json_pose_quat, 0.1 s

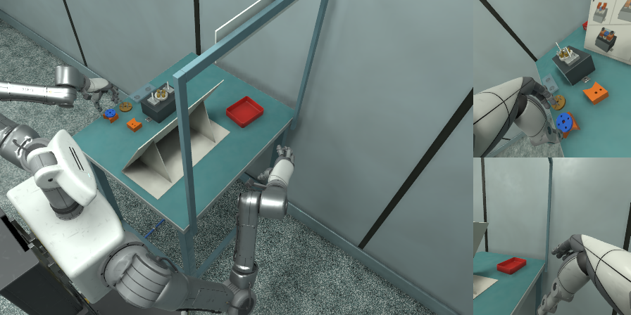R 645 -167 165, 34 63 -70, 89 2 45, 104, tips 9 -10 133, 25 112 135, 7 113 135, -11 113 131. L 437 515 80, 0 0 -100, -99 -11 0, 53, tips 13 -16 134, 26 -85 136, 7 -85 135, -11 -44 71. Base. Camera -19 -591 1220, 45 39 -80, 70 -71 5
{"right": {"position": [0.645, -0.167, 0.165], "rotation": [0.077, -0.589, -0.709, -0.380], "gripper": 0.104, "thumb": [0.009, -0.010, 0.133], "index": [0.025, 0.112, 0.135], "middle": [0.007, 0.113, 0.135], "ring": [-0.011, 0.113, 0.131]}, "left": {"position": [0.437, 0.515, 0.080], "rotation": [0.001, -0.745, 0.667, 0.000], "gripper": 0.053, "thumb": [0.013, -0.016, 0.134], "index": [0.026, -0.085, 0.136], "middle": [0.007, -0.085, 0.135], "ring": [-0.011, -0.044, 0.071]}, "base": [0.000, 0.000, 0.000]}

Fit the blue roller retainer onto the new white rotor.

{"right": {"position": [0.644, -0.168, 0.165]}, "left": {"position": [0.437, 0.515, 0.051], "rotation": [0.000, -0.740, 0.673, 0.000], "ring": [-0.011, -0.044, 0.070]}}
